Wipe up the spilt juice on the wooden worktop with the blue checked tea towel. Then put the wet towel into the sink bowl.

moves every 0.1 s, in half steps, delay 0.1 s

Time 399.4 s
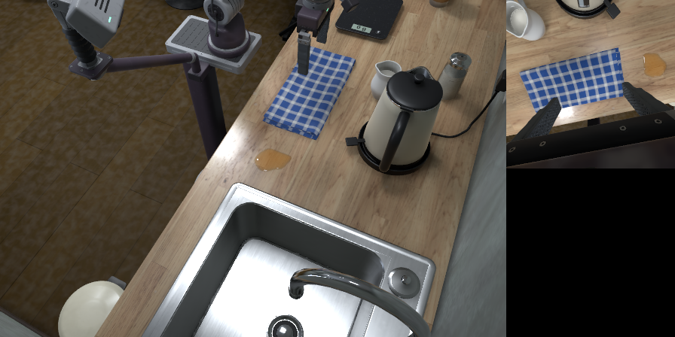C557 R530678449500600500455500411110e488588489

hold
R501510508
R504524521
R509546542
R511566558
R512584561
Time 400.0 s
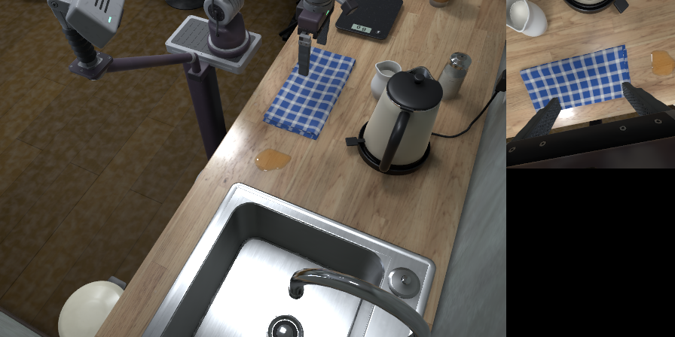C557 R531684455500600500455500410110e488588489

R510596553
R506588535
R502568517
R501542506
hold
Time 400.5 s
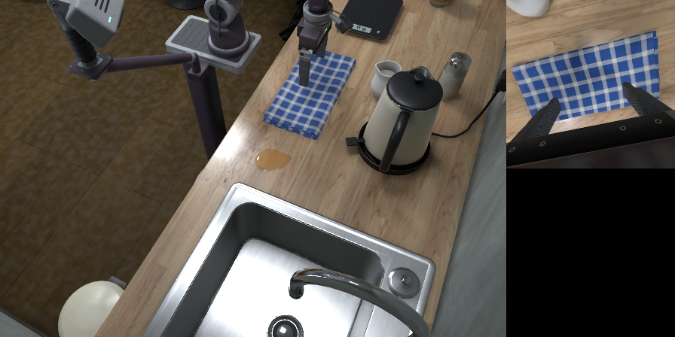C557 R533704464499600500455500411110e498590488

hold
hold
R500500500
R500504500
R500520500
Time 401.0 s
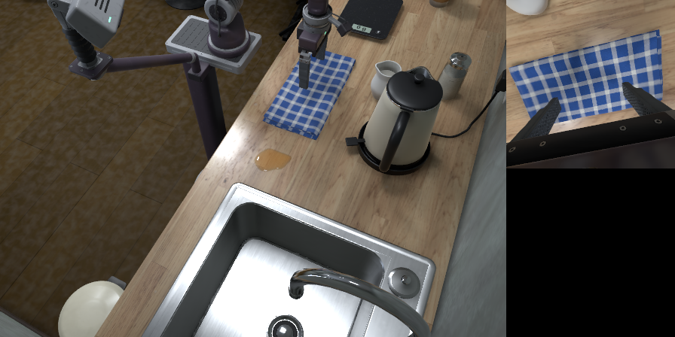C557 R533705464500600500455500411110e500591487

R498538499
R498556499
R500562500
R500558500
R500544500
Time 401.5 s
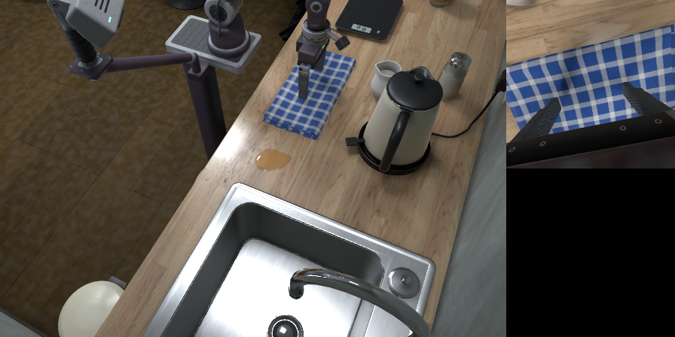C557 R533717464500600500455500410110e509595484

R500530500
R500518500
hold
R500506500500500500490
R500506500500500500490
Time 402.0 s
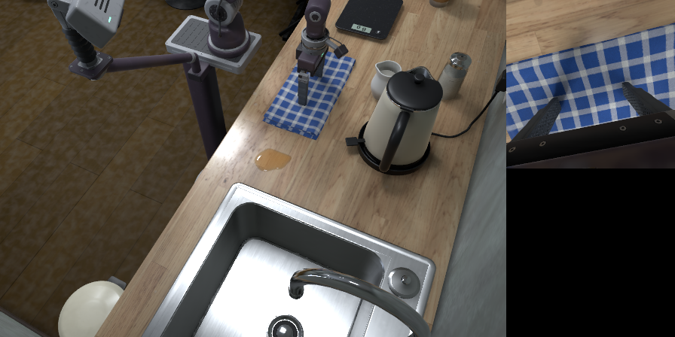C557 R533722464500600500455500410110e515598482

R500506500500500500490
hold
R500506500500500500490
R500506500500500500490
R500506500500500500490
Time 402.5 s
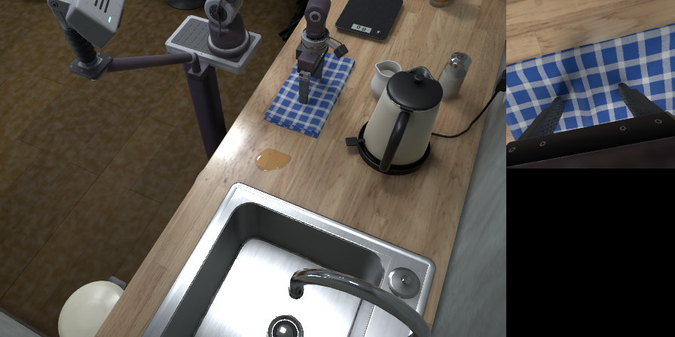C557 R533722464500600500455500410091e515598482

R500506500500500500490
R499506502500500500490
R497506500500500500490
R497506500500500500490
R498506499502500501490
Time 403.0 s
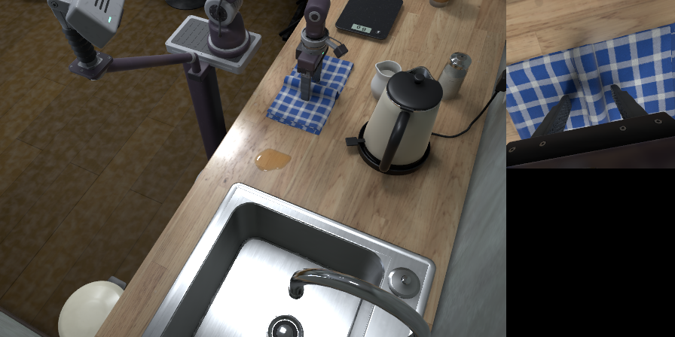C557 R533722464501600500455500410068e515598482

R500506500502500501490
R500506500500500500490
R500506500500500500490
R499506502500500500490
R499506502500500500490
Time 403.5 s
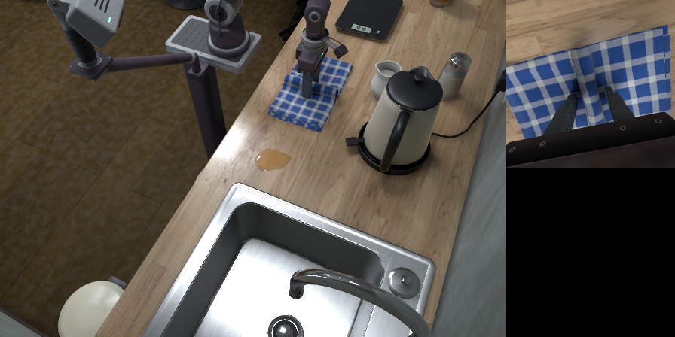C557 R533722464500600500456500410044e515598482

R499506502500500500490
R500506500502500501490
R500506500502500501490
R500508500500500500490
R500508503500500500490
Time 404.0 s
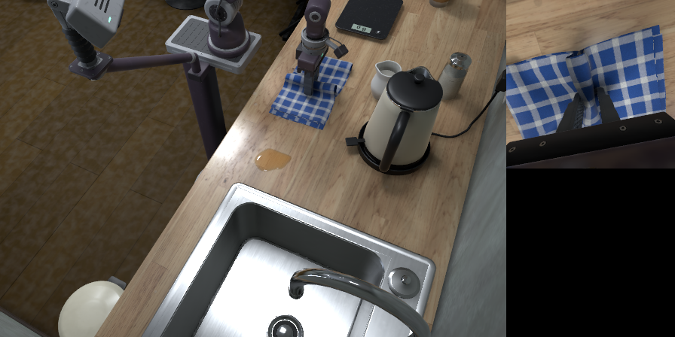C557 R533722464500600500455500410023e515598482

R500506503500500500490
R500508503500500500491
R502508501501500498492
R502506501503500500494
R500508500502500501494
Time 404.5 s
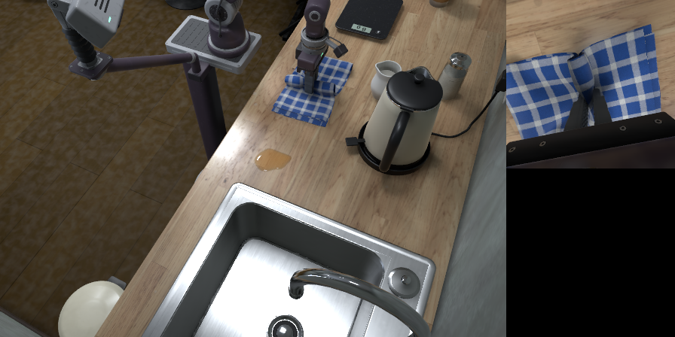C557 R533722464501600500455500411010e515598483

R500506500500500500495
R500506500500500500495
R500508500500500500495
hold
hold
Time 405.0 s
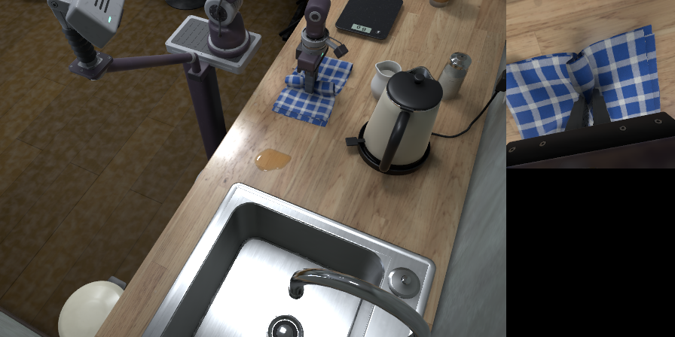C557 R533722464500600500455500410009e515598482

R500490500
R500468500
R496438495
R492414487
R486402472
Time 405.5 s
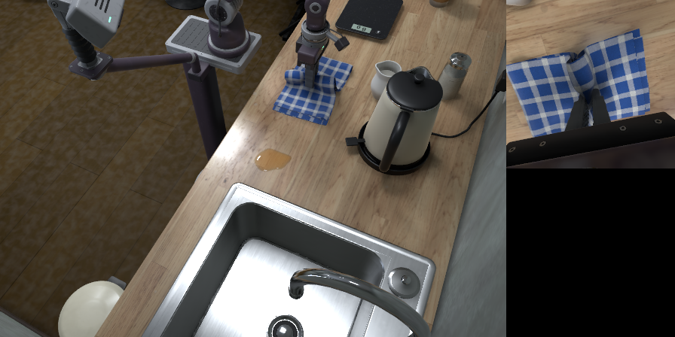C557 R532714463500600500456500410009e509595484

R482402461
R474410448
R470422443
R474442448
R482460461
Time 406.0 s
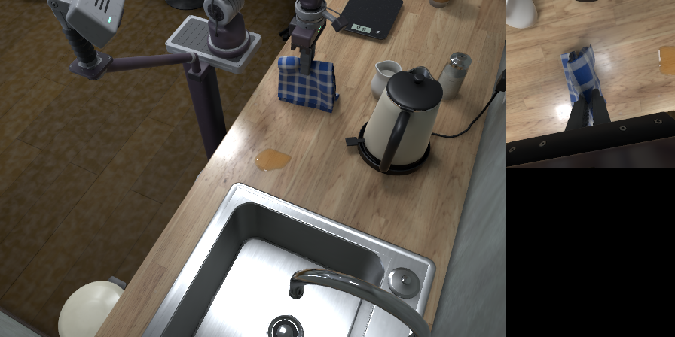C557 R527692452501600500456500410009e491589487

R488480479
hold
hold
hold
hold
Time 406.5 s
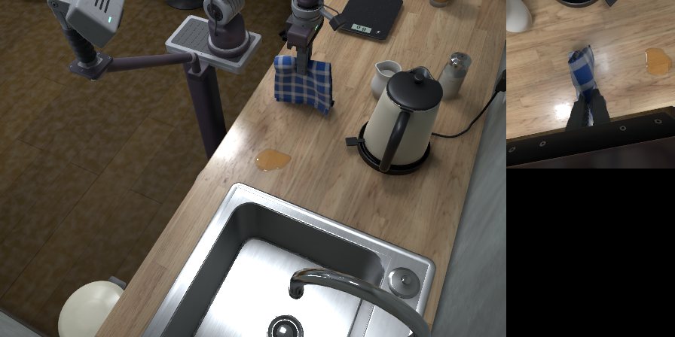C557 R525688448500600500455500410009e489588487

hold
hold
hold
hold
hold
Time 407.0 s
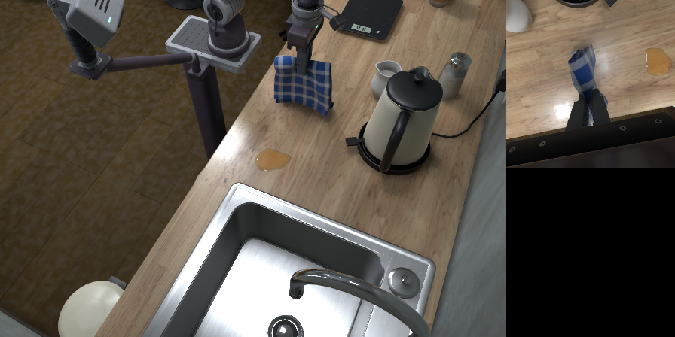C557 R525688448500600500455500410009e489588487

hold
hold
hold
hold
hold
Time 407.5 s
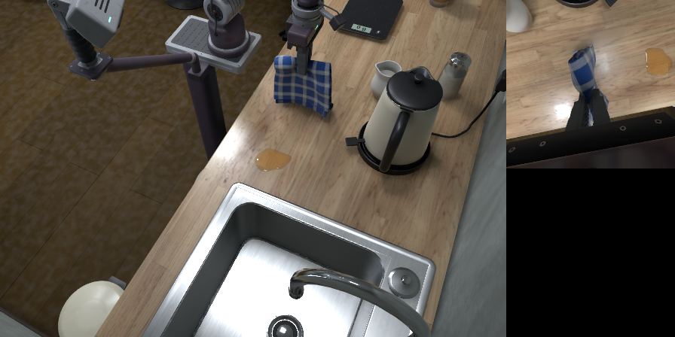C557 R525688448500600500455500410009e489588487

hold
hold
hold
hold
hold
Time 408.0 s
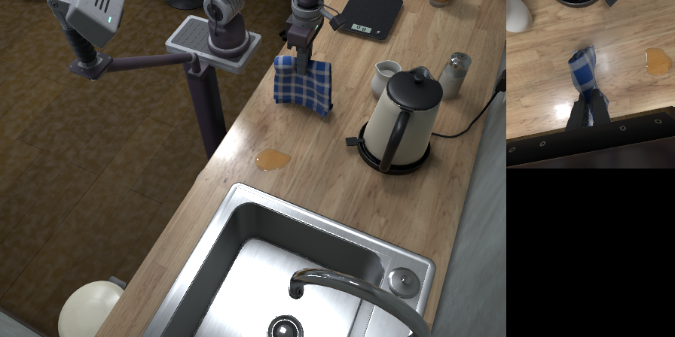C557 R525688448500600500455500410009e489588487

hold
R495512486
R487528470
R476550449
R468564433
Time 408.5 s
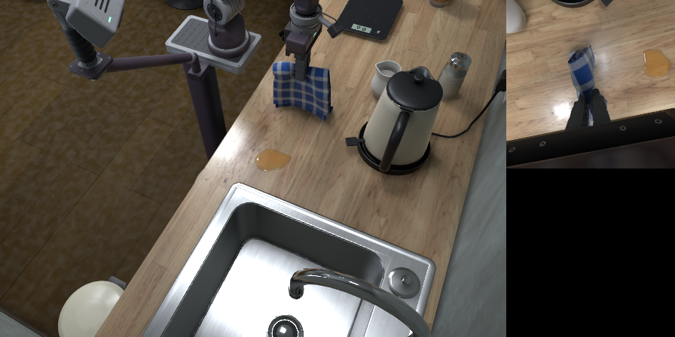C557 R524692445500600500455500410009e491589485

R462574424500500500500
R462574424
R463576422
R463572422
R468560436
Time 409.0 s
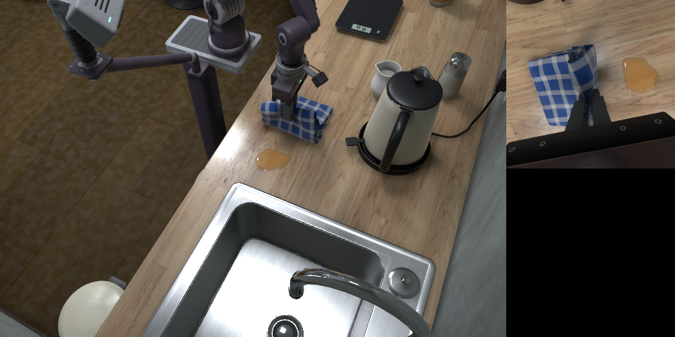C557 R515710426500600501455501410009e500596467

R474548445
R478536453
R478528456
R478520459
R478514459
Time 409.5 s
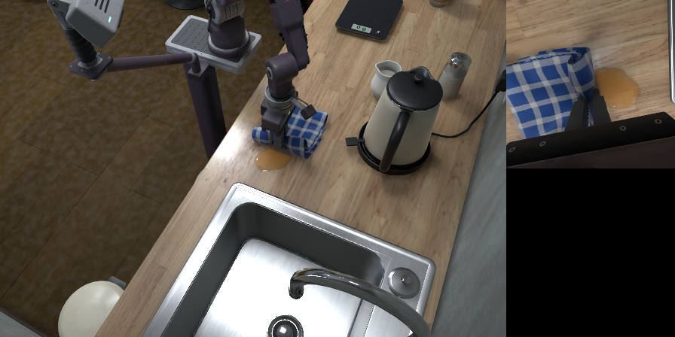C557 R509720414501600501456501410010e501604452

R478510459
R478510459
R478508459
R478508459
R478508459
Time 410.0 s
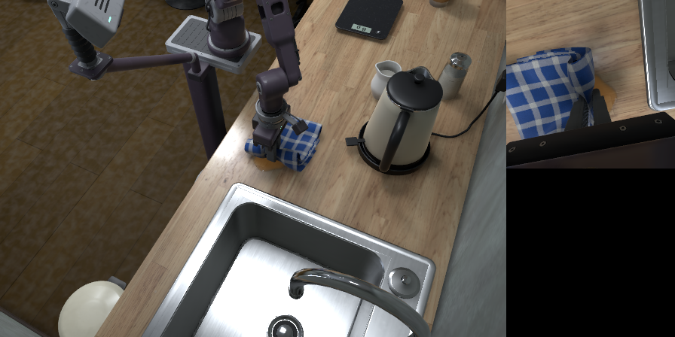C557 R504720404501600501456502410010e498608446

R478508459
R478510459
R478508459
R478506459
R478504459
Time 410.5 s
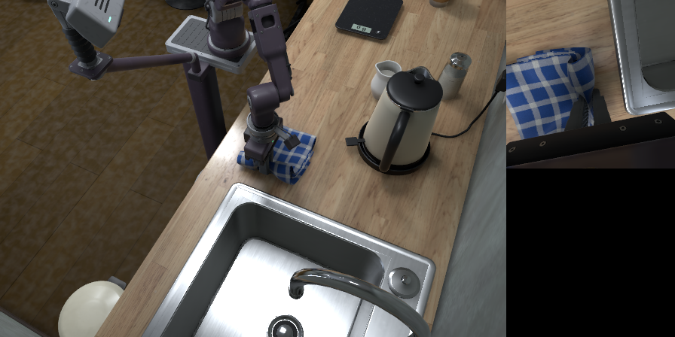C557 R499720394501600501456502410010e494612440

R476496455
R476486452
R474478451
R476474452
R478470453
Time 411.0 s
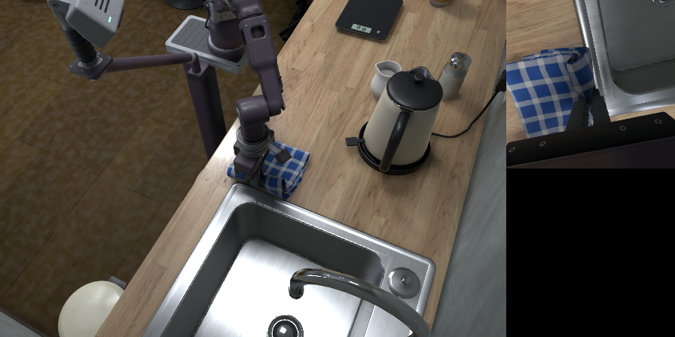C557 R493717383500600501456501410009e491616435

R476466455
R480460457
R480450460
R483428462
R482408464
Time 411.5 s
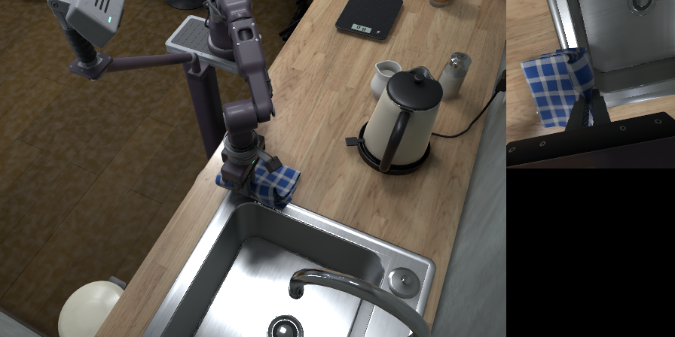C557 R488707372500600500455500410009e486619431

R482396467
R483398470e500530477
R488416476
R493440482
R496470492
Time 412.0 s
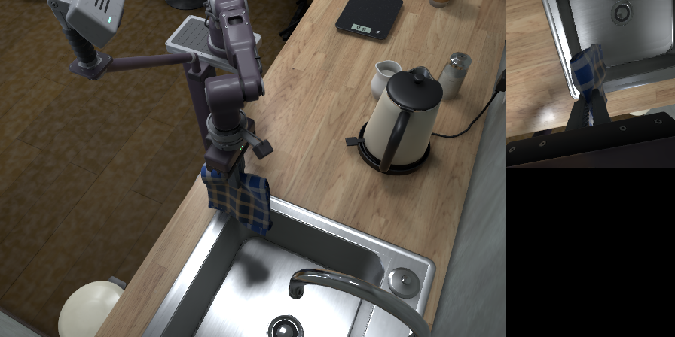C557 R484683365500600500456500410009e485624428

hold
hold
hold
hold
hold
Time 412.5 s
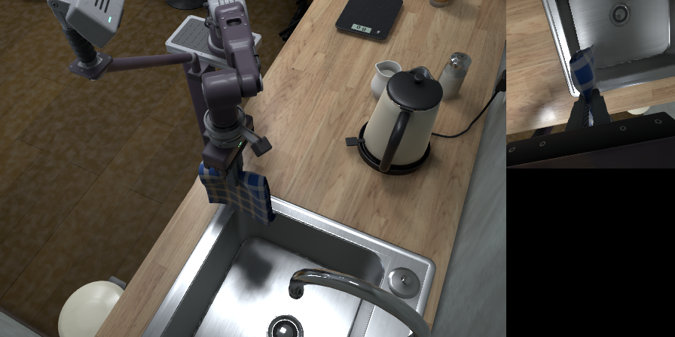C557 R484681364500600500455500410009e485627425

hold
hold
hold
hold
hold
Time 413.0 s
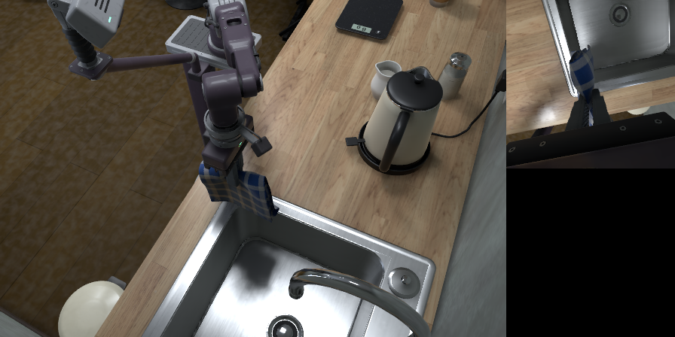C557 R484681364500600500455500410009e485627425

hold
hold
hold
hold
hold
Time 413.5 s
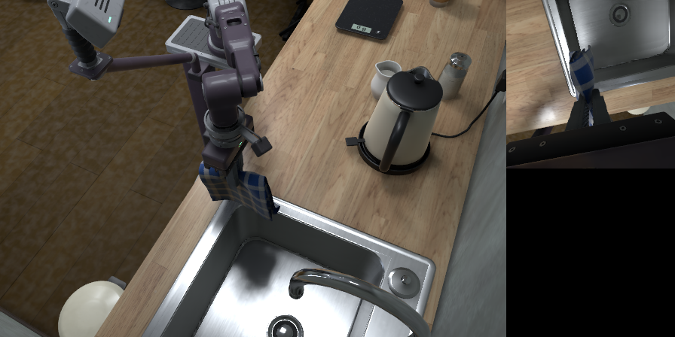C557 R484681364500600500456500410009e485627425

hold
hold
hold
hold
hold
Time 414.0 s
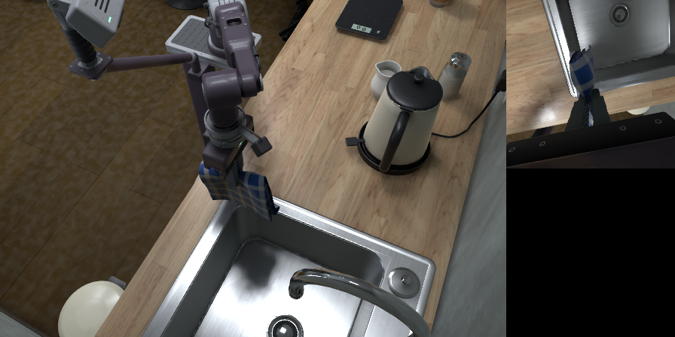C557 R484681364500600500456500410009e485627425

hold
hold
hold
hold
hold
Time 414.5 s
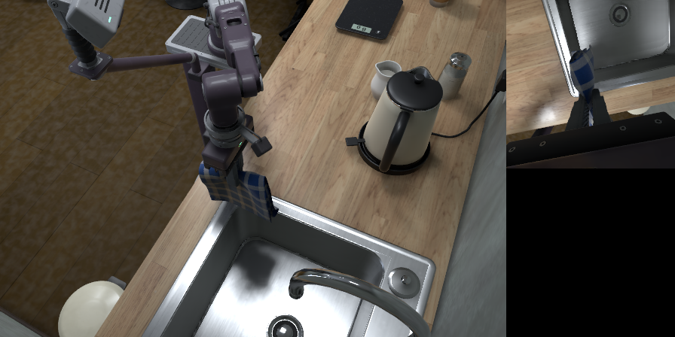C557 R484681364500600500456500410009e485627425

hold
hold
hold
hold
hold
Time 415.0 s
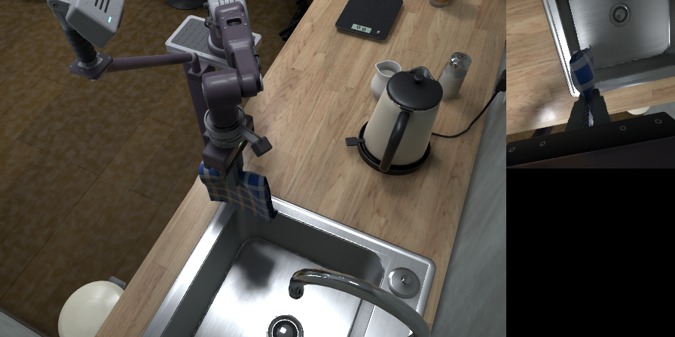C557 R484681364500600500455500410009e485627425

hold
hold
hold
hold
R504502481493500500500
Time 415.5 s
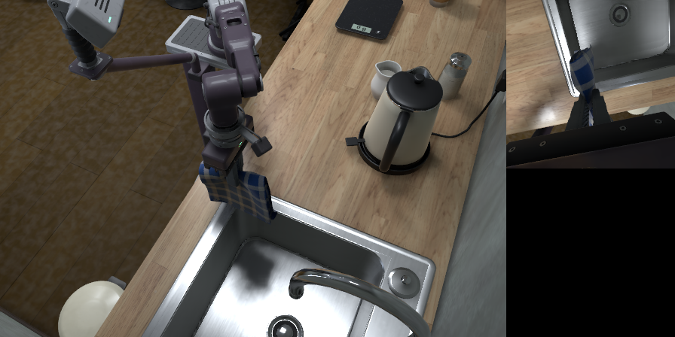C557 R484681364500600500455500410009e485627425

R511504458486500499500
R522510431477500498500
R528514413468500496500
R526524405464500495500
R524534408462500497500
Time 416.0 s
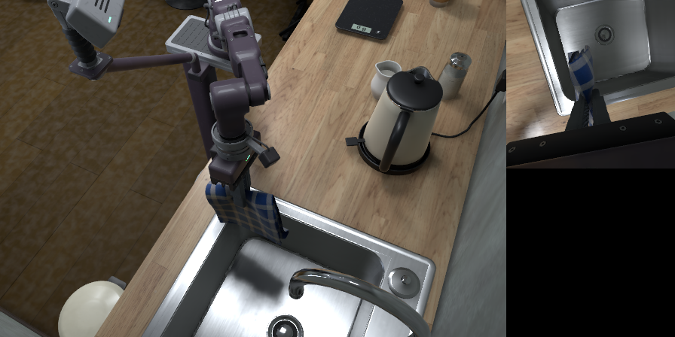C557 R488684351502599483455486412009e487633422

R522552417467500498500
R520570430472500497500
R513588452
R507600470493500500500
R504606485
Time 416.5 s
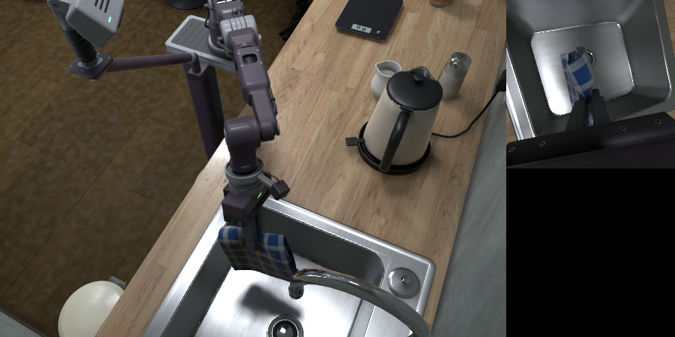C557 R493700334504593464455470416009e489636421

R501610496
R500610500
R499612502
R500610500
R499606502
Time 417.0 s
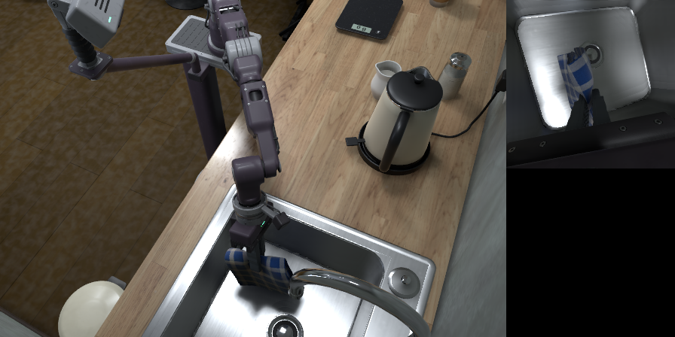C557 R494728333504593464455469416009e490647418

R500590500
R498576499
R498562499
R498548499
R500526500
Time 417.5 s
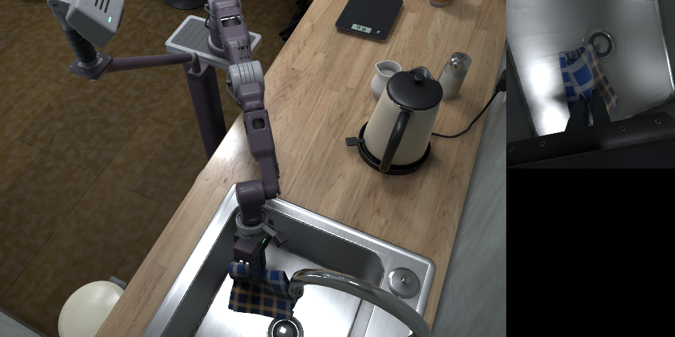C557 R493748333504593463455469416009e491660415

hold
hold
hold
hold
hold
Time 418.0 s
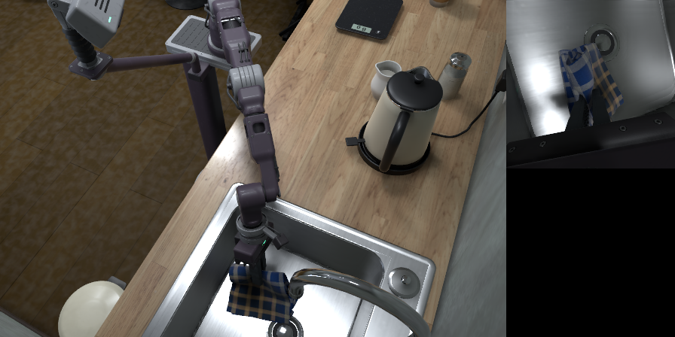C557 R493751333504593463455469416009e491663414

hold
R500500500498500499540
R500500500498500499540
R500500500500500500540
R500500500499500502540
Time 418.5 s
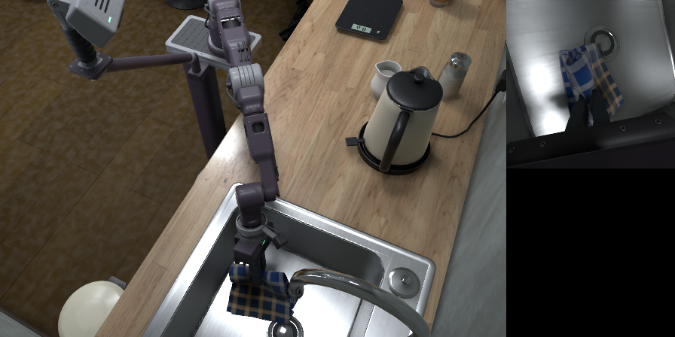C557 R493751333505593463455469416015e491662414

R500500500499500502535
hold
hold
hold
R500498500500500500507
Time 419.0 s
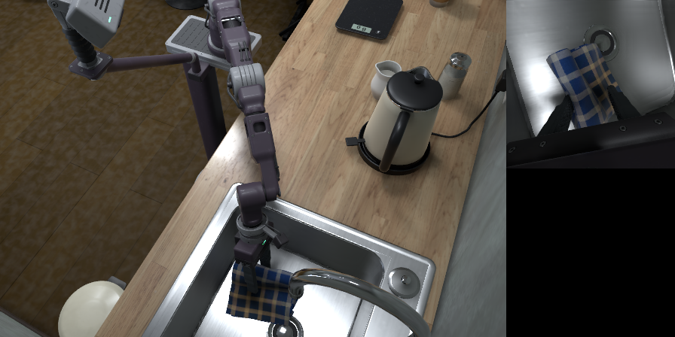C557 R493751333504593463455468417060e491662415

R500480500
R500456500500500500515
R500422500
R500398500500500500517
R499384502
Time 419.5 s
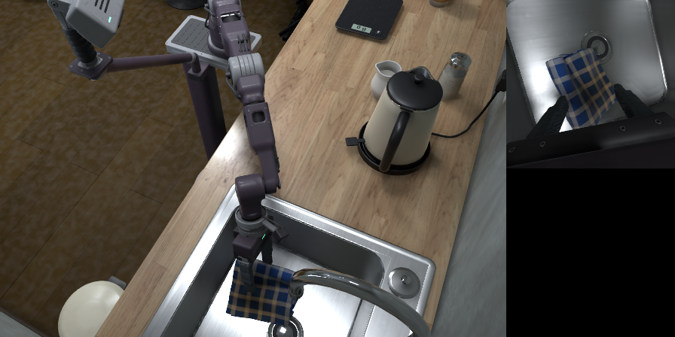C557 R493740333504593462455468417092e491656415

R499382504501500498511
R498384513
R498386523
R497390538502500501500
R496398545
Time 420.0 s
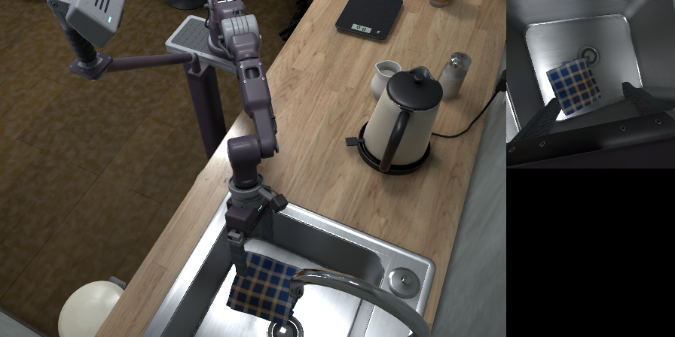C557 R493711337505593462455468417110e489636421

R496420542
R496444535
R499472522
hold
hold
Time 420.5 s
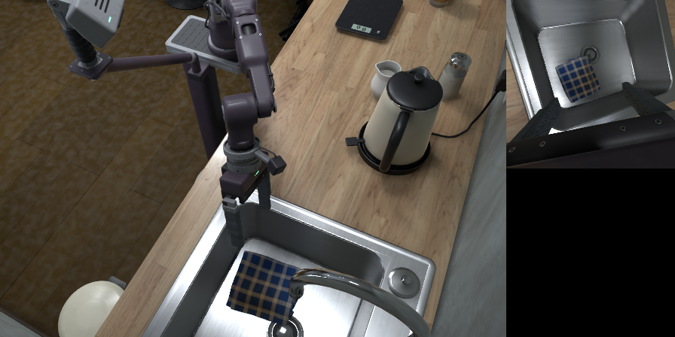C557 R492695345504593463455469416110e489620431

hold
hold
hold
hold
hold
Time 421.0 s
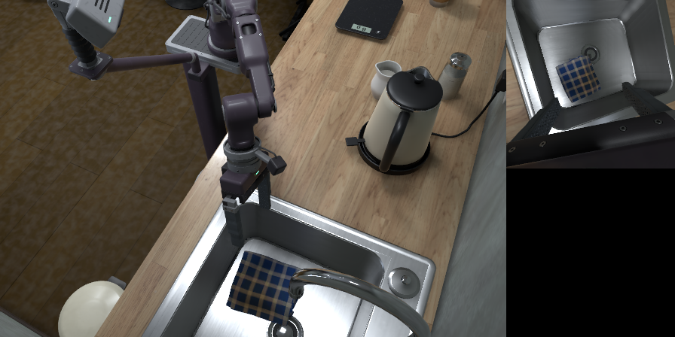C557 R492695345504593463455469416110e489621431

hold
hold
hold
hold
hold
